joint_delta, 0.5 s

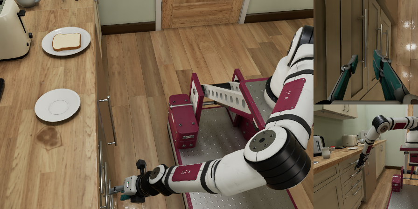R joints 35 86 -41 97 -8 -9 -22, 340 -581 101, -30 -57 -76, 0 80 -60, 37. Torso joints 472. Camera 809 -531 1055, -66 11 -74, 15 99 1

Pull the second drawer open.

R496534488478520494512500
